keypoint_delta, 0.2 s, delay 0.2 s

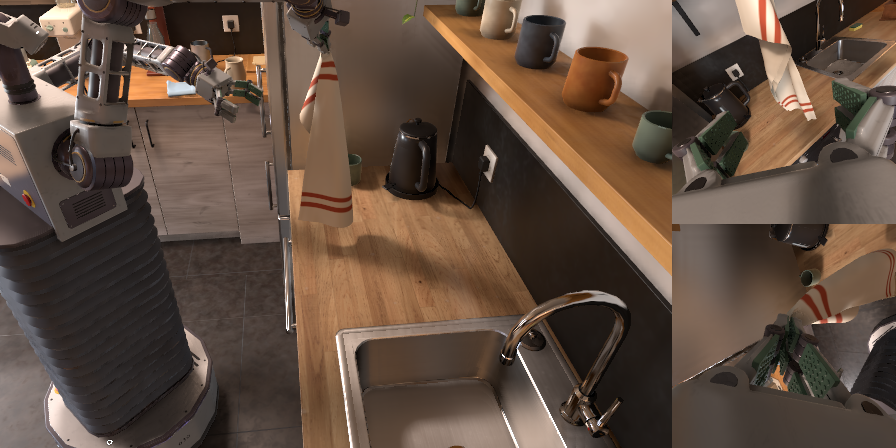R -37 337 1126, 12 70 71, -55 64 -54, 2. L -233 545 1231, 84 36 -40, -42 -1 -91, 112. Camera 898, 1 61 79, 100 -1 0

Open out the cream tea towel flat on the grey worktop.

R500500500497503498502497503 L500500500
